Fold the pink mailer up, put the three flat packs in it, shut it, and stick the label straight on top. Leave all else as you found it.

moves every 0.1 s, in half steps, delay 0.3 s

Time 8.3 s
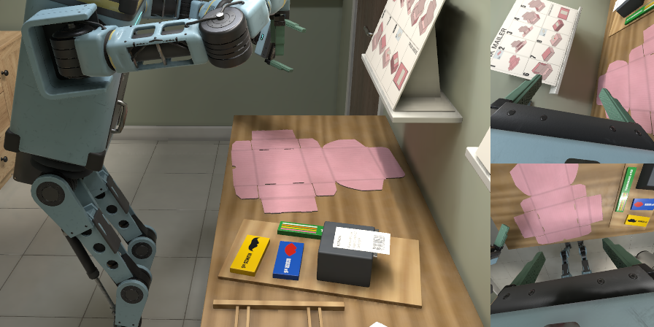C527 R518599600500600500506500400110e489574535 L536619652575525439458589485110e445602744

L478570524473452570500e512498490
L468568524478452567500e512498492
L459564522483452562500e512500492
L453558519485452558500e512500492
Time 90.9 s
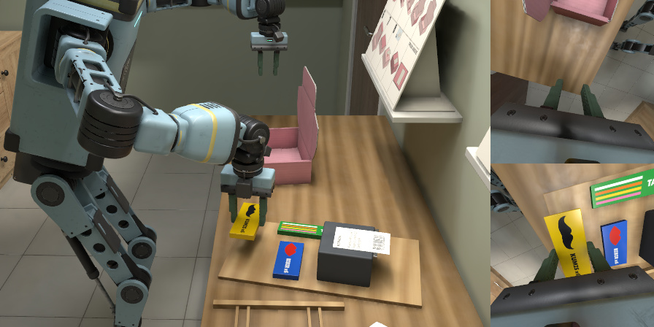C527 R499674524499600500598501480054e444596476 L515644684497600500400497492036e459587736

R506482604500486500500
R514486605502488500500e573508561
R522492605502492500500
R529498604500492500500
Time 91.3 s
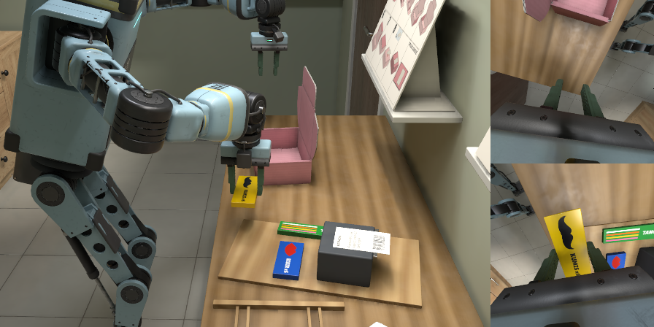C527 R498668546499600499600501491054e458598486 L515644684497600500400497492036e459587736

R531502603500494500500
R534502601502494498500
R534504601502494498500e553506589
R535504602500494500500
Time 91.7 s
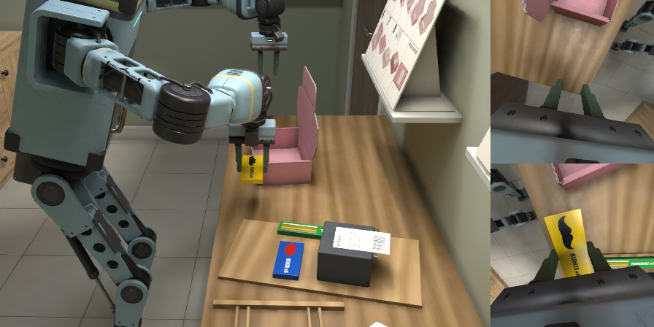C527 R503667570498600499600501498054e474601503 L515644684497600500400497492036e459587736

R538502600500494500500
R536502600500492498500
R534502597500492498500
R532500591500494498500
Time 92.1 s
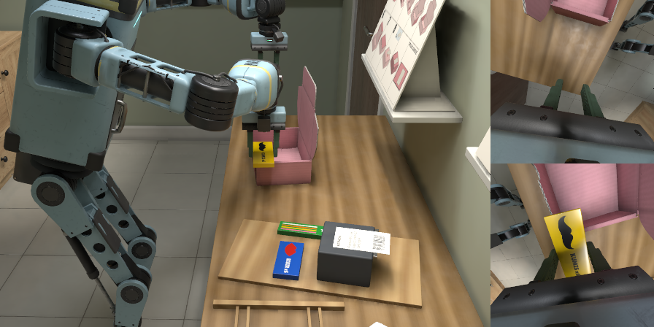C527 R511668592498600500600502502054e484603524 L515644684497600500400497492036e459587736

R524500569
R517502543500498498500
R510502521
R505500507
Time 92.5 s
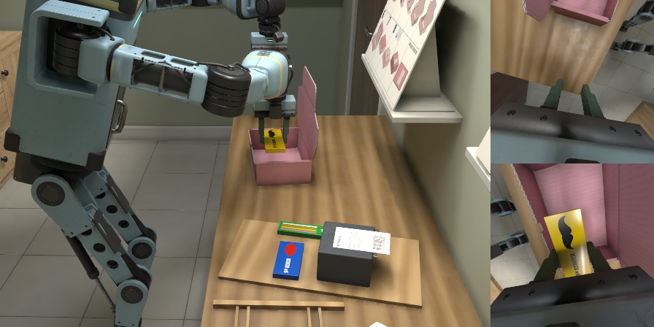C527 R518668613498600500600502507054e488604544 L515644684497600500400497492036e459587736

R502500502
hold
hold
hold
